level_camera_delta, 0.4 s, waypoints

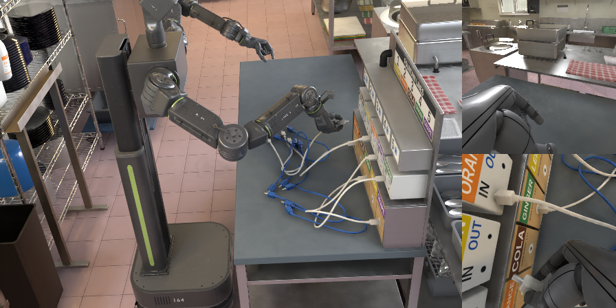R 294 985 1629, 68 39 62, 2 84 -55, 4, tips 13 27 104, 13 50 106, 6 38 53, -8 36 47, -18 35 43. L 76 950 2144, 41 76 -50, -78 0 -63, 17, tips 13 -19 104, 13 -60 105, 5 -37 62, -8 -34 56, -18 -33 50. Base. Camera 1178, -5 55 83, 100 9 0

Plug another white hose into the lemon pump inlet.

R544500499502508500496t504529487i506471485r500500500l500500500 L500500500500500500500t500500500i500501500m500500500r500500500l500500501 B500500500
